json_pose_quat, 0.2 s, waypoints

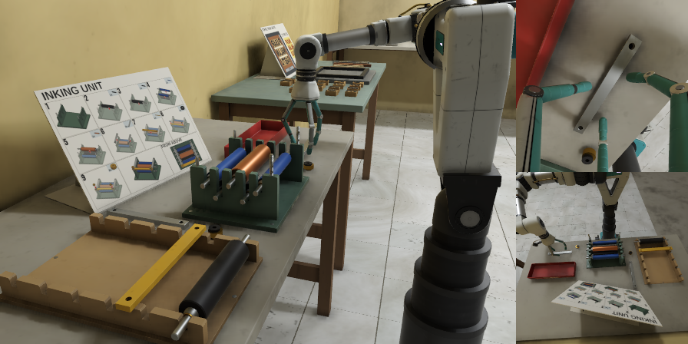R 390 -480 23, 0 0 -100, -100 7 0, 74, tips 0 -25 198, 44 24 200, -46 29 200. Camera 179 836 457, 24 -90 -37, -97 -26 0
{"arm": {"position": [0.390, -0.480, 0.023], "rotation": [0.001, -0.682, 0.731, -0.002], "gripper": 0.074, "thumb": [0.000, -0.025, 0.198], "index": [0.044, 0.024, 0.200], "middle": [-0.046, 0.029, 0.200]}}

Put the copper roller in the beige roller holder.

{"arm": {"position": [0.390, -0.479, 0.032], "rotation": [0.001, -0.682, 0.731, -0.001], "thumb": [0.000, -0.026, 0.199], "index": [0.044, 0.025, 0.200], "middle": [-0.045, 0.027, 0.200]}}
